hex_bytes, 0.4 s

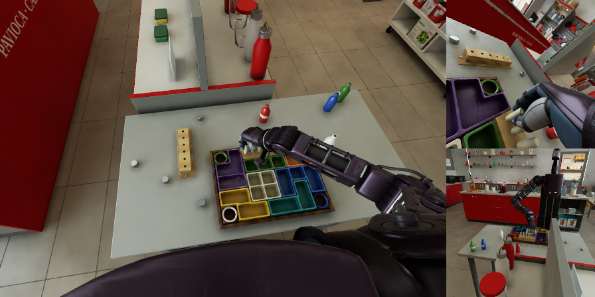R 81 615 341, -5 100 4, -63 -6 77, 6, tips 12 30 105, 20 49 105, 5 48 105, -9 36 47, -18 35 43. Base. Camera 700, 0 88 48, 100 0 0

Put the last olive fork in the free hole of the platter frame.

800800800800800800AAC80A77D80680288C80580087F80D8037FB8207FC7F3819800800800
